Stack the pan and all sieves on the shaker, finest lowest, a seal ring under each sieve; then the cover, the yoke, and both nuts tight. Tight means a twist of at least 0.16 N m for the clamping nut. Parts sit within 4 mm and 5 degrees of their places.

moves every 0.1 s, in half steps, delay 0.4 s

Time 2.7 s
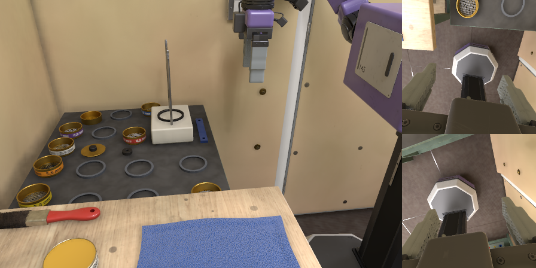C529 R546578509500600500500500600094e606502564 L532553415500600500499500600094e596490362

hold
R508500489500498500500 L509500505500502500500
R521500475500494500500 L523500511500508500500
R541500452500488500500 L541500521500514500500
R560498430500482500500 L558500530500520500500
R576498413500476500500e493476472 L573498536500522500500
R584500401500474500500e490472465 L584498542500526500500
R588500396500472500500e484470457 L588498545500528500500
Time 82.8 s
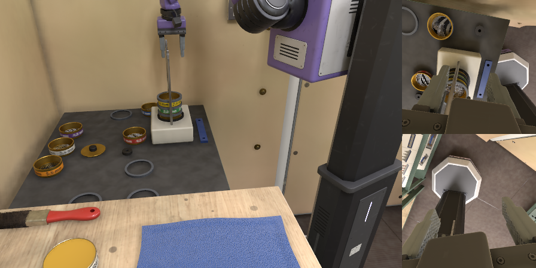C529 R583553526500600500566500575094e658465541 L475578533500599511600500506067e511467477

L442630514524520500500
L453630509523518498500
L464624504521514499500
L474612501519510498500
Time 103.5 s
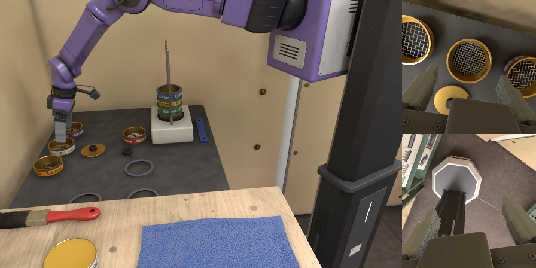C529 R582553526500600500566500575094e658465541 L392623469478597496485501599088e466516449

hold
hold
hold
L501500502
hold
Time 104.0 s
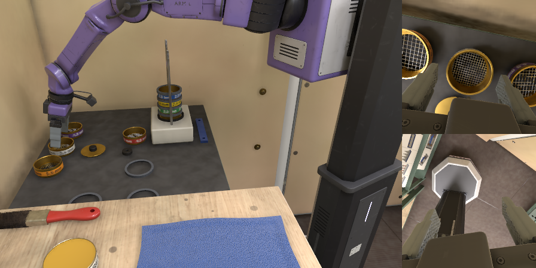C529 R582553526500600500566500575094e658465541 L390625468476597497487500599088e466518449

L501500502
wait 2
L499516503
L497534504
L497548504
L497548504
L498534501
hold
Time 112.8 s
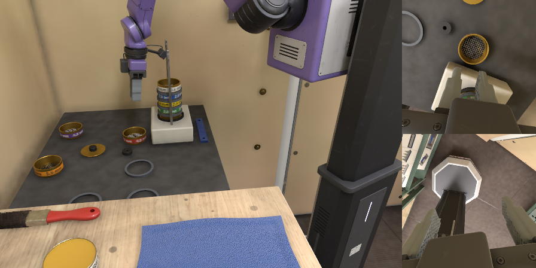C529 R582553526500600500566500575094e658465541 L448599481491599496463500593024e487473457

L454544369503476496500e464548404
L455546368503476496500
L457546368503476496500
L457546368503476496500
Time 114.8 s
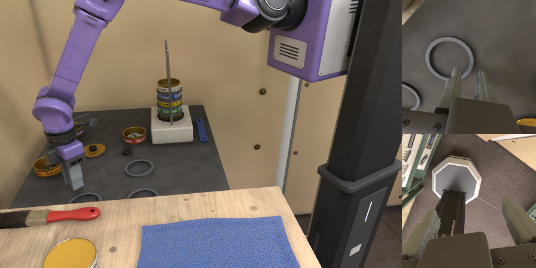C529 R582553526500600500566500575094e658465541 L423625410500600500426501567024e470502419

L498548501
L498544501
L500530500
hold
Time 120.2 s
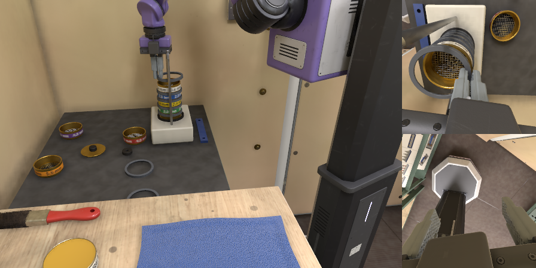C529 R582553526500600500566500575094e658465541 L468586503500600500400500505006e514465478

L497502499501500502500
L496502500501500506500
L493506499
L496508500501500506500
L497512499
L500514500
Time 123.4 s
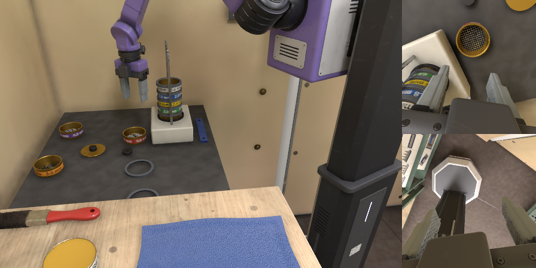C529 R582553526500600500566500575094e658465541 L448606491501600500412501548070e488480472

L506542495501512502500
hold
hold
hold
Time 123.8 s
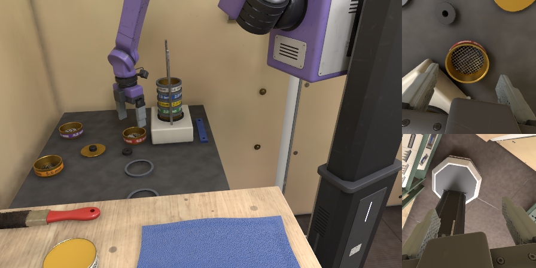C529 R582553526500600500566500575094e658465541 L446623487500600499425501566087e480492472

L500500500
hold
L500510500
L500528500
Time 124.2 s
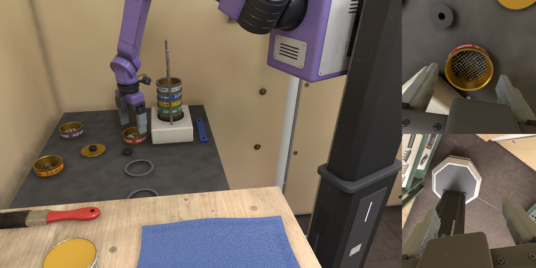C529 R582553526500600500566500575094e658465541 L446625487500600500426500567087e479494471

L500542500498502501500
L498550501
L499542503
hold
hold
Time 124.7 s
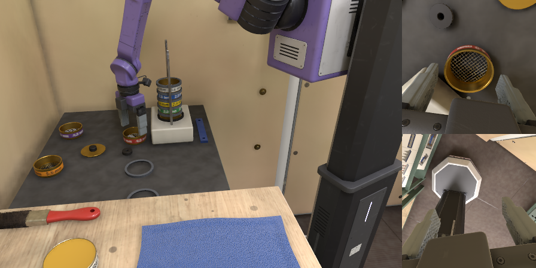C529 R582553526500600500566500575094e658465541 L446628487500600500426500567087e478497472

hold
hold
L500500500500500500478
hold
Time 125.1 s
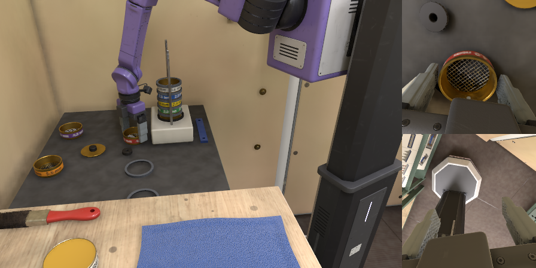C529 R582553526500600500566500575094e658465541 L446634487500600499427501568087e477502474

hold
hold
hold
hold
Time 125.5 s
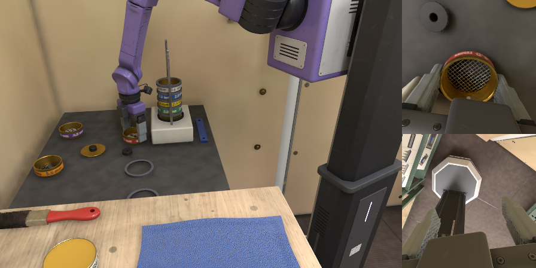C529 R582553526500600500566500575094e658465541 L446634487500600499427500568076e477502473

L496482502502498499500
L494462505
L490432511502496499500
L491408518502496499500
L495384522
L506370526
L516360528
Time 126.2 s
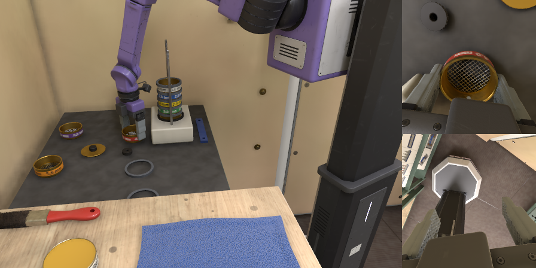C529 R582553526500600500566500575094e658465541 L445629488500600500426500567076e478498472

L525356530
L536358534
L547366533
L555386532e579426485
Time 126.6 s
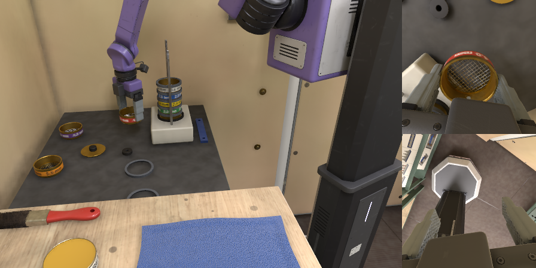C529 R582553526500600500566500575094e658465541 L445610492500600501425499566076e485484471

L565410529e575440486
L581436530e572452493
L599460531
L607484525500502500500
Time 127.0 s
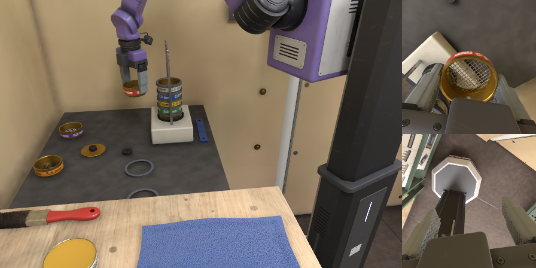C529 R582553526500600500566500575094e658465541 L452589497500600501425499566076e498469469

L603504516
L580518506
L555522500499502498500
L529518500
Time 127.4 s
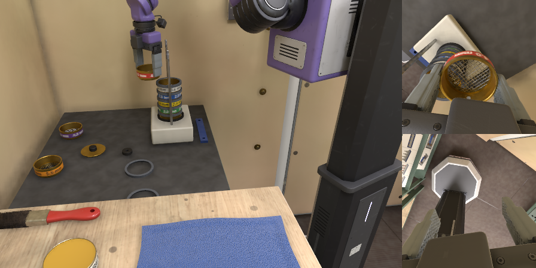C529 R582553526500600500566500575094e658465541 L465580502500600501425499566076e510462469

L513510498
hold
hold
hold
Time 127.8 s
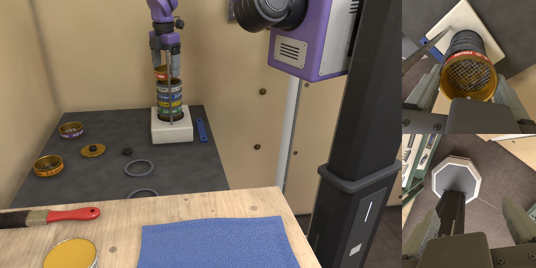C529 R583553526500600500566500575094e658465541 L476583502500600501426500567076e515461470

hold
L500502500
L500506500
L501508502
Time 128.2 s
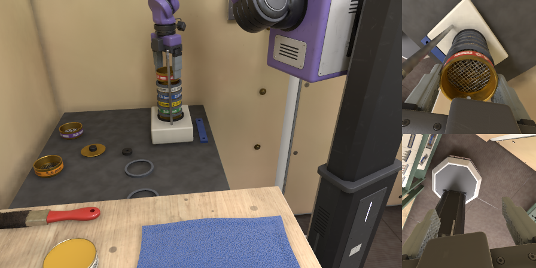C529 R582553526500600500566500575094e658465541 L477584502500600500426500567076e514461470

L503510501
L503510501
L502510499
L500510500
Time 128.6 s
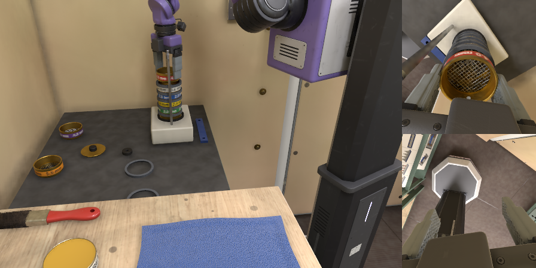C529 R582553526500600500566500575094e658465541 L477584502500600500426500567076e514461471

L499510498
L500510500
L500508500
hold
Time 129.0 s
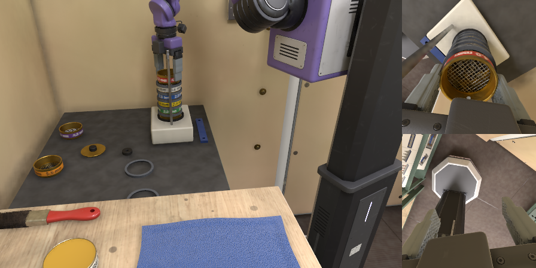C529 R582553526500600500566500575094e658465541 L477586502500600500426500567076e513462472

L500502500
L500502500500500500510
hold
hold
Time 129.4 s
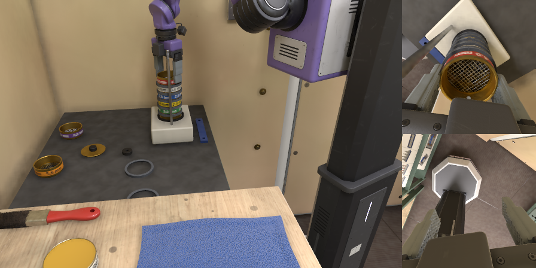C529 R582553526500600500566500575094e658465541 L477588502500600500426500567076e513462472

L500500500
hold
hold
L502482499
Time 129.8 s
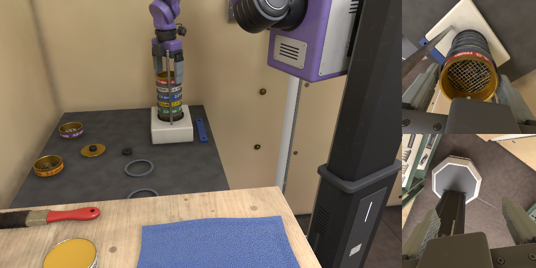C529 R582553526500600500566500575094e658465541 L477588502500600500426500567086e512463473

L501464497500498500500
L499450494500496500500
L500448487502494499500
L501454475504492498500
L499460461505490496500
L492470442506490495500
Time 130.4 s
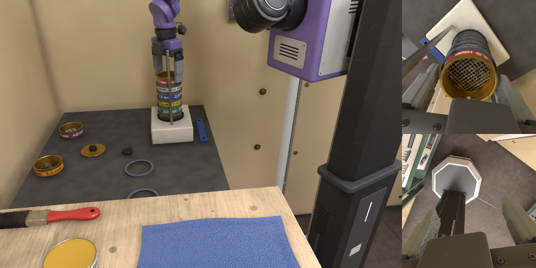C529 R582553526500600500566500575094e658465541 L477585502500600500426500567086e515461470

L485482425507490492500
L472500405507490492500
L462516392508490494460
L454536380506490495460
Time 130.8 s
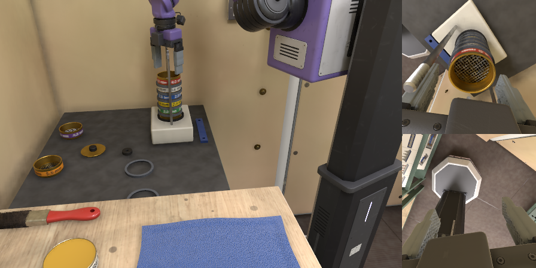C529 R583553526500600500566500575094e658465541 L477577498501600502423499564086e517456463

L453554376505490496460e427520430
L454568376501490497470e422530438
L459576376500490500500e421536445
L463582376496488502500e424542452
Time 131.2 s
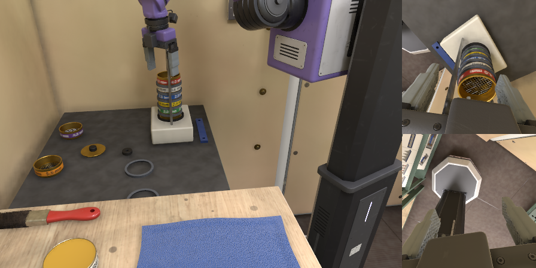C529 R582553526500600500566500575094e658465541 L473577484505600507419500559069e511455451

L468584376495488504500e428546455
L472586376494488505500
L474588375494488505500
L477588376491488504500
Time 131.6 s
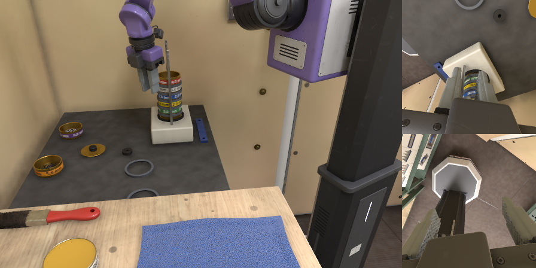C529 R582553526500600500566500575094e658465541 L466587464506599510416500555024e498460441

L478590375491488504500
L483588375489488505500
L486586376490488507500
L489578383492488506500
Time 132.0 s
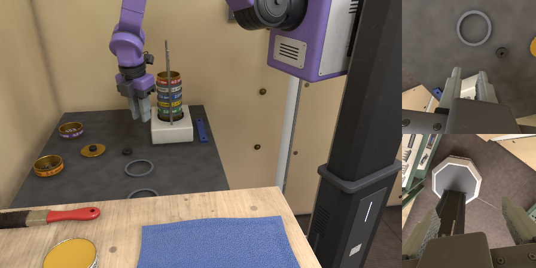C529 R582553526500600500566500575094e658465541 L461601445504600508413500549024e487469433

L491568396493490503500
L492556418493492503500
L494546441495494503500
L497530466
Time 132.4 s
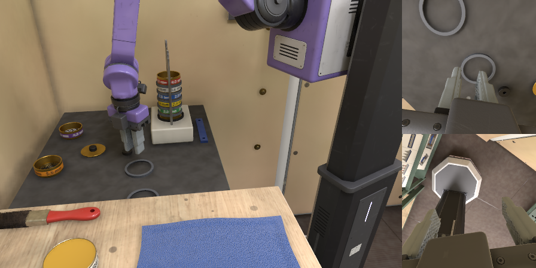C529 R582553526500600500566500575094e658465541 L459615426502600504410500543024e479480424

hold
hold
hold
hold
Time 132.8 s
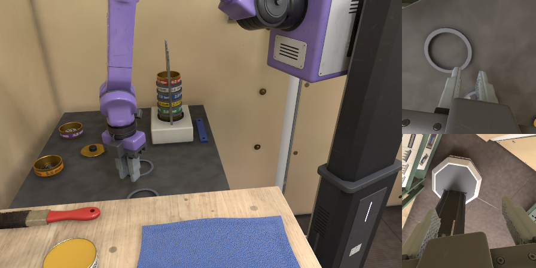C529 R582553526500600500566500575094e658465541 L457624413500600501408500539024e477488418

L500514500
L500530500
L498544501
L498548501
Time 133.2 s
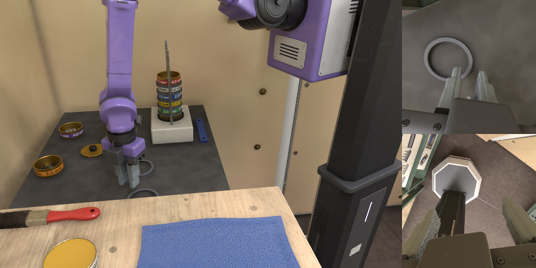C529 R582553526500600500566500575094e658465541 L457625412500600500408500539024e476489417

L497546499
L500540500
L500528500
L500514500498498501500
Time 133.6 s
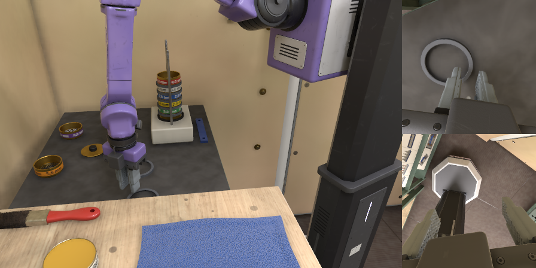C529 R582553526500600500566500575094e658465541 L457631412500600500408500539024e474494417

hold
hold
L501500502500500500500
L501500502500500500482
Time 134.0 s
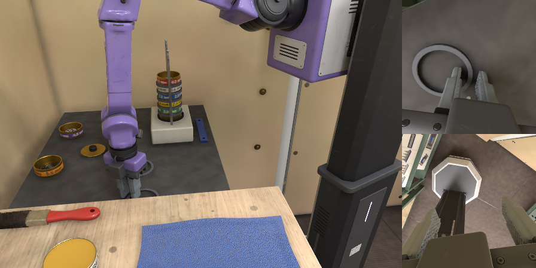C529 R582553526500600500566500575094e658465541 L457636412500600500408500538024e472499416

hold
hold
hold
hold
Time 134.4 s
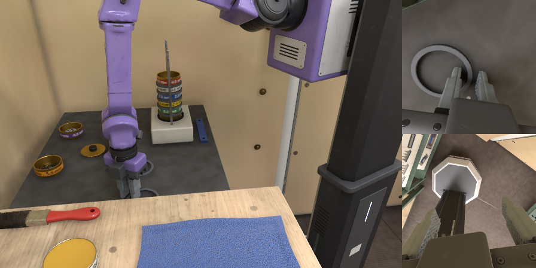C529 R582553526500600500566500575094e658465541 L457636412500600499407500538010e472499417

hold
L500480509
L500462520500498500500
L500438542500494500500
L501426564500490500500
L504414584500486500500
